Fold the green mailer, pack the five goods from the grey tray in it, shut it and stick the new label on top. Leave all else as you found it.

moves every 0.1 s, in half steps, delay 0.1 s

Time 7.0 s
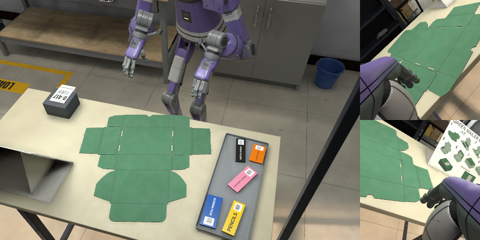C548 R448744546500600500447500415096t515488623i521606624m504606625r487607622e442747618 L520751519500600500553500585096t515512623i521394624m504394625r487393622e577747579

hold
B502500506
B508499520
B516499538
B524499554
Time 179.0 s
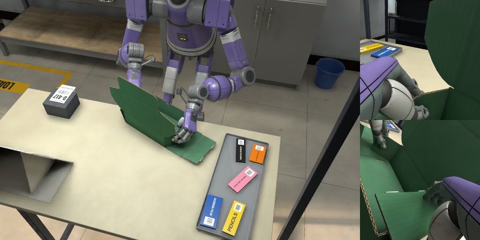C548 R447767517491598481503481402096t516497624i520610619m504616616r488618615e424771602 L491774464438573471472515595000t515461624i521448626m504449625r488452621e572761547

R490498490493480501500t500508500i500492503m500495503r500496503
R493498491494482502500t500511501i500490504m500494504r500495503
R495500494496488501500t500511500i500490504m500494503r500495503
Rt500515502i500485506m500488506r500492504
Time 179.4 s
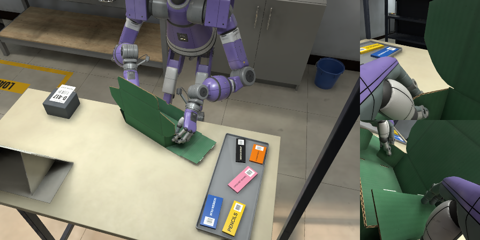C548 R445766515493597475517476404083t515508625i520602622m504610620r488614618e418768605 L491774464438573471472515595000t515461624i521448626m504449625r487452621e572761547

Rt500481499i501499502m500493504r500490503
Rt500472497i501505500m500500503r499496502
Rt500472495i501508498
R500502500t500488497i501507498r500502500
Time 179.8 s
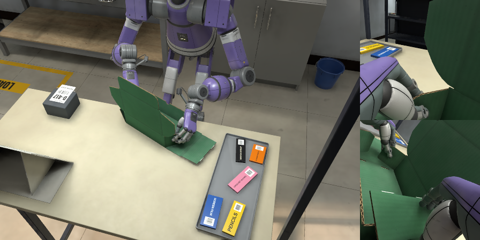C548 R444766515494596474519475405086t515500626i520599626m504602625r488604622e417768606 L491774464438573471472515595000t515461624i521448626m504449625r487452621e572761547

Rt500497500i501506498
Ri501505498
R499502498497498500500t500504501i500498501m500497500r500497500
R496504495493494501500i499495502
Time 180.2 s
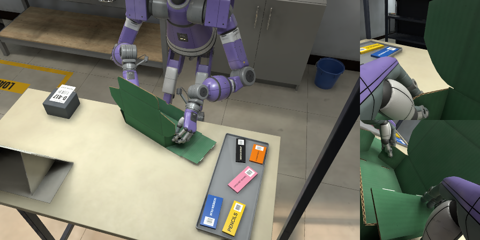C548 R444766515494596474519476405096t515487623i522608623m504605625r488606622e417768606 L491774464438573471472515595000t515461624i521448626m504449625r487452621e572761547

R497506492490490500500t500506501m500495500r500495500
R497506492489490499500i500496501m500495500
R498506494490490497500t500505501i500495501m500495501r500495500
R498504494489490499500i500495500m500495500
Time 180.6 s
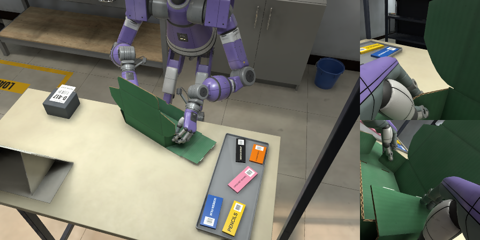C548 R444767513496594466525468409093t515494624i521602625m504601625r488600622e415767611 L491774464438573471472515595000t515461624i521448626m504449625r487452621e572761547

R498504494489490499500i500495500m500495500r500495500
R497504492489490499500t500501500i500495500m500495500r500496500
R499506493489490499500t500498500i500495500m500495500r500495500
R499504493489488499500t500495499i500494500m500495500r500496500
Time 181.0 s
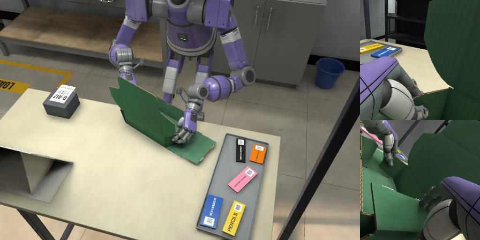C548 R444767512499592460530462413085t515497625i521597625m504596625r488595622e414766614 L491774464438573471472515595000t515461624i521448626m504449625r487452621e572761547

R501504492488488497500i500495500m500495500r500496500
R501506492489490496500t500501500i500499500m500499500r500496500
R503508490488490494500t500509502i500497501m500499501r500496500
R504506489488490494500m500499500
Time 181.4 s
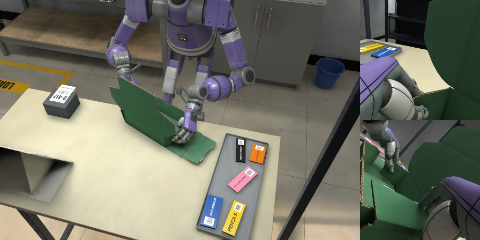C548 R444768510505588452536454419084t515493625i521592625m504591625r488590622e411764618 L491774464438573471472515595000t515461624i521448626m504449625r487452621e572761547

R504506489489490496500t500506501i500496501
R505506491489490496500t500503500i500498500
R504506492493492501500
R501508494501496507500i500499500
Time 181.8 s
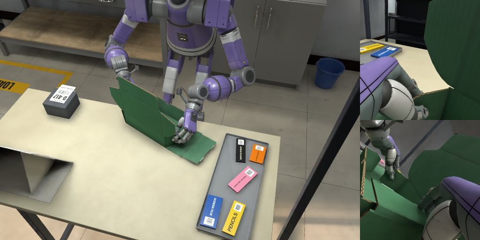C548 R445769508511583445540446426073t516502626i521590626m504590625r488588622e408762619 L491774464438573471472515595000t515461624i521448626m504449625r487452621e572761547

R500508497505498514500t500501500i500498500m500499500r500499500
R500508497508498514500
R500508497509498515500
R499508496509498515500t500501500i500498500m500499500r500499500
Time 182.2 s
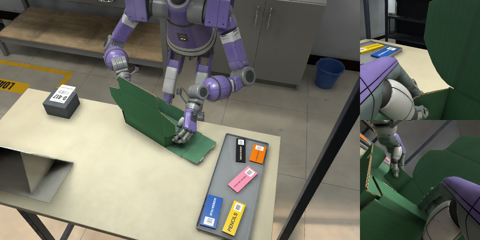C548 R445771507507585447546450426071t516503626i521589626m504589625r488587622e407762617 L491774464438573471472515595000t515461624i521448626m504449625r487452621e572761547

R500506497506498511500i500498500
R500504497502500506500i500498500
Rt500501499i500498500m500499500r500499500
hold
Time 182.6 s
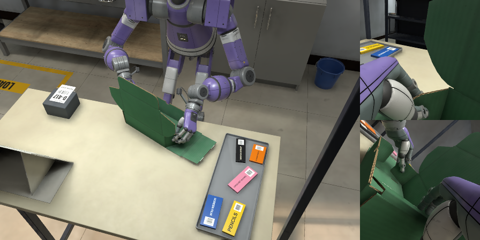C548 R445772507500587451550457425070t516504626i521588626m504588625r488586622e407762614 L491774464438573471472515595000t515461624i521448626m504449625r487452621e572761547

Rt500501499i500498500m500499500r500498500
Rt499502500i500496500m500497500r500497500
Rt500503500i500495500m500496500r500496500
Rt500504500i500495500 Lt501473487r501505498
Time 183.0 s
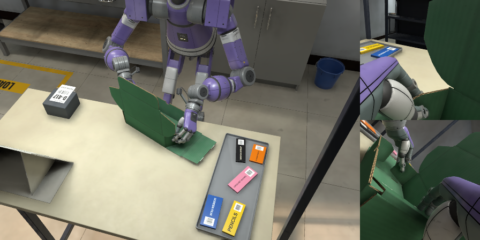C548 R445772507500587451550457425067t516505625i521587625m504587625r488584622e407762614 L491774464438573471472515595000t515461624i521448626m504449625r487452621e572761547

Ri500496500m500497500r500497500
Rt500503500i500495500m500497500r499497500
Rt500503500m500496500r499497500
Rt500503500i500495500m500496500r500497500
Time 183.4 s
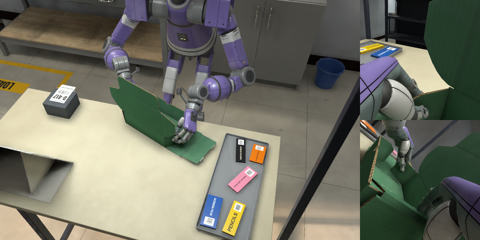C548 R445772506500587451550457425060t516509625i521584625m504584625r488580622e407762614 L491774464438573471472515595000t515461624i521448626m504449625r487452622e572761547

Rt500503500i500495500m500496500r500497500
Rt500503499i500494499m500496499r500496500
Rt500504499i500493499m500495499r500499500
Rt500504499r500499500
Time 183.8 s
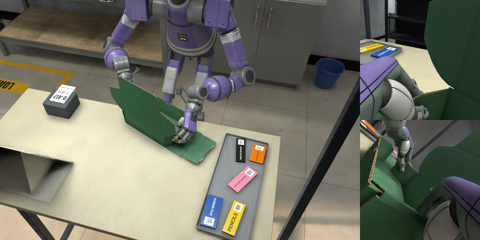C548 R445772506500587451550457425054t515512625i521581625m504581625r487577622e407762614 L491774464438573471472515595000t515461624i521449626m504449625r487452622e572761547

Rt500505500i500494500m500495500r500499500
Rt500505500
Rt500505500i500494500m500495500r500498500
Rt500505500
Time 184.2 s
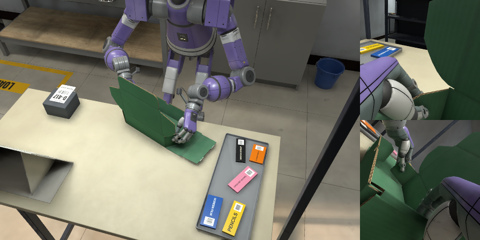C548 R445772506500587451550457425050t515513625i521579625m504579625r487577622e407762614 L491774464438573471472515595000t515461624i521449626m504449625r487452622e572761547

hold
hold
hold
R497504500506496508500t500505499
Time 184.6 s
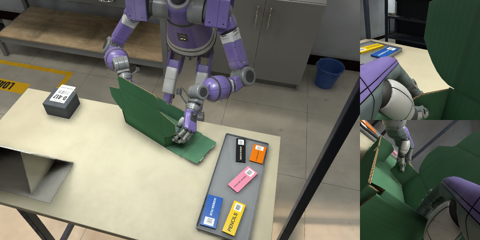C548 R445772506500587451550458425049t515514625i521578625m504578626r487576622e407762614 L491774464438573471472515595000t515461624i521449626m504449625r487452622e572761547

R497508500512494516500
R496512498515492519500 Li498526486r502506497
R496512498515492519500t500504499i500493499m500494499r500499500
R496508501516490518500t500504500m500494499
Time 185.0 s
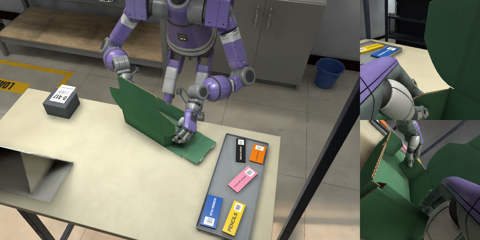C548 R444773506493590457557469424043t516518624i521575625m504576625r487575622e405761609 L491774464438573471472515595000t515461624i521449626m504449625r487452622e572761547

R493506501516488518500i500494500r500499500
R493504501515488516500t500503500i500495500m500496500r500499500
R494504499515488516500t500503500i500495500m500495500r500499500
R494502499515486516500t500504500i500495499m500495500r500499500
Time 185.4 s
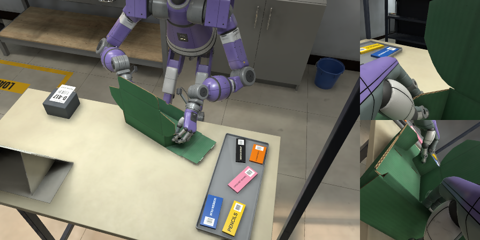C548 R443775507485593466566484427034t516522624i521571625m504572625r487574622e402757603 L491774464438573471472515595000t515461624i521449626m504449625r487452622e572761547

R494502499515488513500t500505499i500494499m500495499r500498500
R496500501510492510500t500506499i500493499m500495499
Rt500506499i500493499m500495499r500498500
Rt500506499i499493498m500495499r500498500
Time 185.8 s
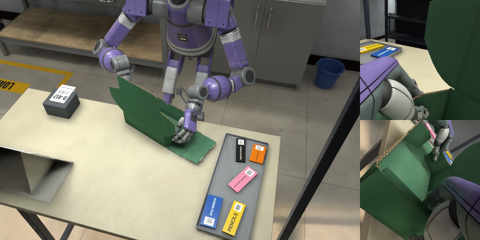C548 R442775507479594473572497431023t516529623i521566625m504567625r487572622e400754596 L491774464438573471473515595000t515461624i521449625m504449625r487452622e572761547

Rt500506499i499492498m500495499
Rt500506498i500492498m501495499r500498499
Rt501507498i500492498m501495499r500498499
Rt501508498i500491498m500494499
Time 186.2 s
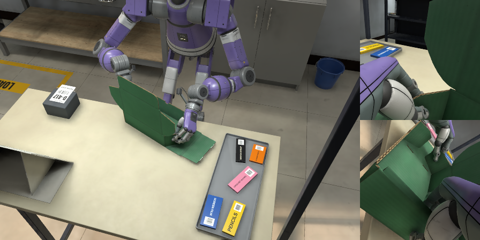C548 R442775507479594473572497431017t516532622i521563624m504564624r487570621e400754596 L491774464438573471473515595000t514462624i521449625m504449625r487451622e572761547

R500500500t501509498m500494499
Rt501510498i499491498r500499500
Rt501512496i499490497m500493498
Rt501514496i499489497m500492498r500499500
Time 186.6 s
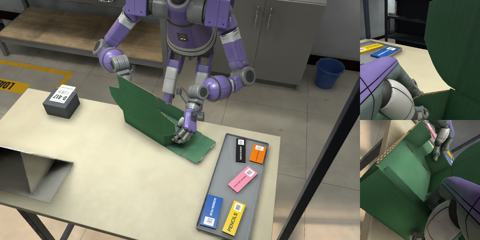C548 R442775507479594473572496431014t516533623i521562625m504563625r487568621e400754596 L491774464438573471473515595000t514462624i521449625m504449625r487451622e572761547

Rt502515495i500488496m500492497r500499500
Rt502516495i500488496m501492497r500499500
Rt502518494i500487496m501491497r500498500
Rt503519493
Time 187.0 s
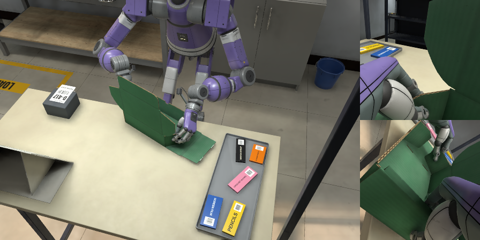C548 R442775507479594473572496431012t515534622i521560625m504561625r487567621e400754596 L491774464438573471473515595000t514461624i521449625m504449625r487451622e572761547

Rt502518494i499486496m500490497
Rt502514495i499488496m500491496r500499500
Rt502512496i499490496 Li498524487
Rt501508498i499493498m500494498
Rt502514496i499490497m501492497r500499500
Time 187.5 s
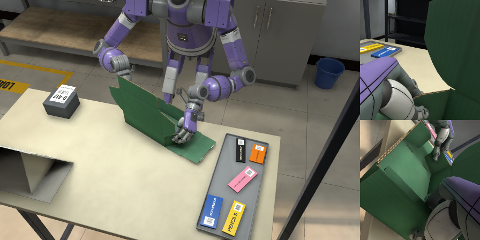C548 R442775507479594473572496431011t516534623i521559625m504560626r487565621e400754596 L491774464438573471473515595000t514461624i521449625m504449625r487451622e572761547

Rt503525490i499484494m501489495r500498500
Rt504527488i499482492m501488494r500497500
Rt504528487i499481492m500487494
Rt504527488m500487494r500497500
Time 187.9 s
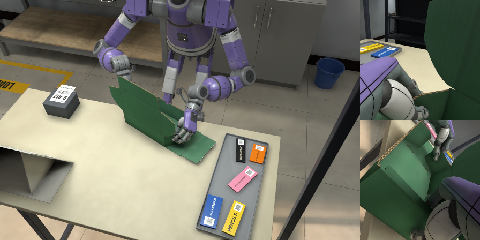C548 R442775507479594473572497431008t515536623i520558625m504560626r488563621e400754596 L491774464438573471473515595000t514461624i521449626m504449625r487452622e572761547

hold
Rm501487494r500497499
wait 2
R502500499
hold
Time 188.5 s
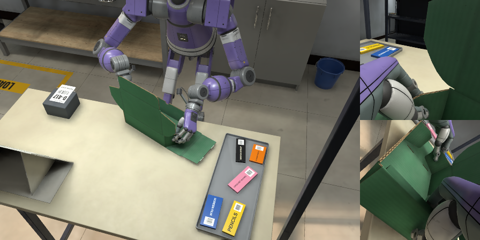C548 R442775507479594473572497431007t515536622i519557625m503559625r487561620e400754596 L491774464438573471472515595000t514461624i521449626m504449625r488452622e572761547

hold
R502502499
R502506499
R502508499
R502508499
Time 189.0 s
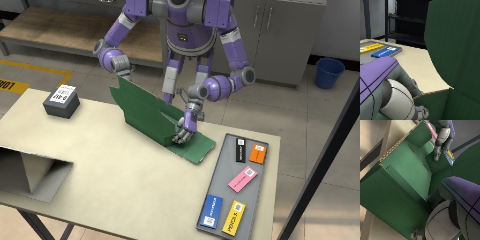C548 R442776507479594473572497431007t515536623i519557625m503559625r487561620e400754596 L491774464438573471472515595000t514461624i521449626m504449625r488452622e572761547

R500510500
R500512500t506526488r500500501
R500514500
hold
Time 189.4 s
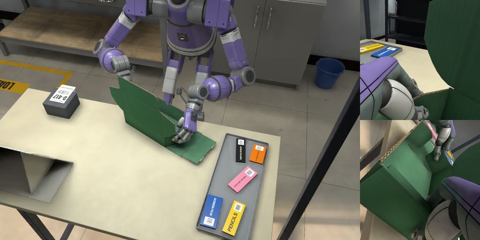C548 R442776507479594472572496431006t514537622i519556625m503558625r487561620e400755596 L491774464438573471472515595000t514461624i521449626m504449625r488452621e572761547

R502514499r500497499
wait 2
R502516499t506521492i501487495m501489495r500499500
Rt505517494i501489496m501490496
R500518500t505515495i501490496m501491496
R500520500t505513496i500492497m501492496
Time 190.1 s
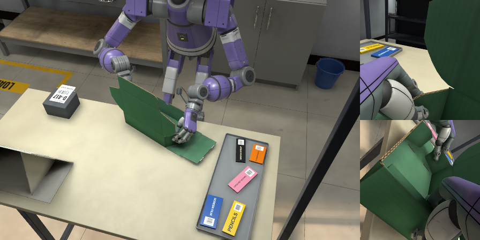C548 R442776507478594472572496431006t515536622i521556625m503557625r487560621e400755596 L491774464438573471472515595000t515461624i521449626m504449625r488452621e572761547

R500520500t504513496i500493497
Rt504512496i499494498m501494497r500500501
Ri499495499r501499500
Rt504511497i499496499m501495498r501498500
hold
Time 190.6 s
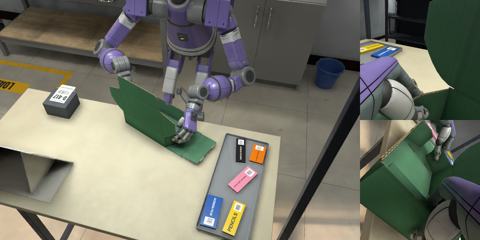C548 R442776507479593472572496431006t515535623i521555625m504556624r488559622e400755597 L491774464438573471472515595000t515461624i521449626m504449625r488452621e572761547

hold
R500512500t505521492i500491496m500493497r500497499 Lt501485495i499513495m500501500r500503498
R498508501t506528487i500487494m500491496 Lt500499500i500501500m500500501r500501500
R501504502t506529487r500497499 Lt500501500i500499500m500499500r500499500
R501500502m501491496r500497499 Lt500501499i500497500m500498499r500498500
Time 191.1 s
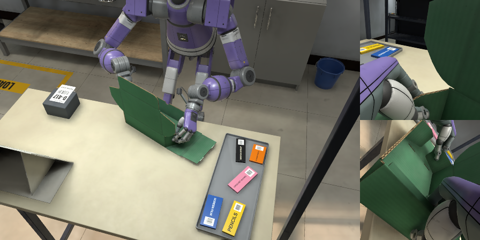C548 R442777507479594472572496431004t515536623i522554624m503556624r488558621e400755596 L491774464438573471472515595000t515463624i521447626m504449626r487452622e572761547

Lt500502499i500498499m500497499r500497500
R500500500m501490496 Lt500502500i500494501m500496500r500497500
Rr500496499 Lt500508500i500489499m500490500r500489500
Lt500515500i500480498m500487500r500486500
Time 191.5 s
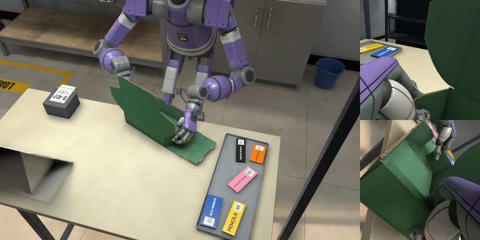C548 R442776507479594473572496431004t516536623i522554624m504556624r488558621e400755596 L491774464438573471472515595008t515467624i520444627m504443625r487447621e572761547

Lt500511500i500484498m500487500r501488500
Lt500504500i500491499r500490500
Ri497485494r501497499 Lr500493500
Li501501500
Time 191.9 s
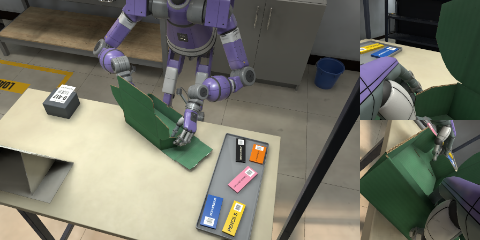C548 R442776507479594473572496431003t517537623i522555625m504555624r487556621e400755596 L491774464438573471472515595032t515477624i520429625m504431625r488433621e572761547

hold
R498502501
Ri501484492
Li500502500
Li499502500
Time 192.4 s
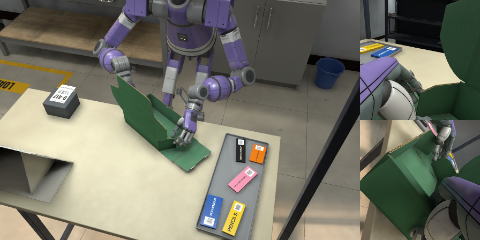C548 R442776507479594473572496431003t517537623i520555625m503555624r488556621e400755596 L491774464438573471472515595031t515476624i521430625m504430625r487430622e572761547

hold
L505486504
L513460507i500500501e518486491
L520438510e526478485
